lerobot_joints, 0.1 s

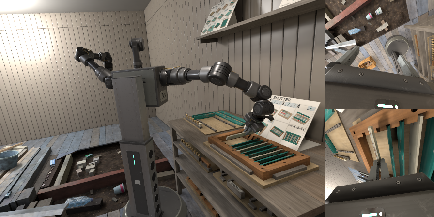R joints 80 125 -125 66 -55 57 -95, -17 -717 112, 44 37 -82, -63 -52 -58, 7. L joints 2 129 7 123 -73 37 130, 335 492 398, 0 0 -100, 0 -100 0, 110. Torso joints 815. Base. Camera -1145 -688 560, 89 39 -24, 38 -92 -11
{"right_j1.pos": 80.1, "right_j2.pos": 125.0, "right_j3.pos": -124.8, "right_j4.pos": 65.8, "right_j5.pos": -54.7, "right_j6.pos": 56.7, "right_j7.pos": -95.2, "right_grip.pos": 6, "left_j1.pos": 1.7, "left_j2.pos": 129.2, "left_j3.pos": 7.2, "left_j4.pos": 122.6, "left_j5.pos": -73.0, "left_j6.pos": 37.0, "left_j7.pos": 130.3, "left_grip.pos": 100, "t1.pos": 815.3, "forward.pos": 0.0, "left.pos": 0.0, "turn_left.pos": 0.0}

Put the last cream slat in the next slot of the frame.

{"right_j1.pos": 81.3, "right_j2.pos": 123.5, "right_j3.pos": -128.9, "right_j4.pos": 62.3, "right_j5.pos": -53.3, "right_j6.pos": 59.0, "right_j7.pos": -96.5, "right_grip.pos": 0, "left_j1.pos": 1.7, "left_j2.pos": 129.2, "left_j3.pos": 7.2, "left_j4.pos": 122.6, "left_j5.pos": -73.0, "left_j6.pos": 36.9, "left_j7.pos": 130.3, "left_grip.pos": 100, "t1.pos": 815.3, "forward.pos": 0.0, "left.pos": 0.0, "turn_left.pos": 0.0}
